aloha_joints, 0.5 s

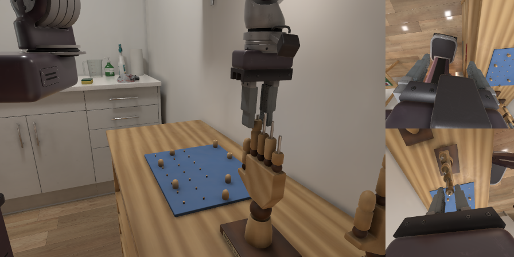R joints 112 37 19 84 0 40 -126, -106 -604 262, 1 1 -100, -24 97 0, 26. L joints -39 18 34 96 0 33 39, 346 -48 276, 0 0 -100, 0 -100 0, 94. Torso joints 841. Base. Camera -555 -450 394, 95 -7 -31, -8 -100 0
[-0.686, 0.309, 0.586, 1.673, 0.001, 0.571, 0.685, 1.00, 1.955, 0.647, 0.324, 1.474, 0.007, 0.704, -2.202, 0.28, 0.841, 0.000, 0.000, 0.000]

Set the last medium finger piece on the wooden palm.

[-0.686, 0.309, 0.586, 1.673, 0.001, 0.571, 0.685, 1.00, 1.947, 0.608, 0.315, 1.491, 0.007, 0.733, -2.193, 0.28, 0.841, 0.000, 0.000, 0.000]
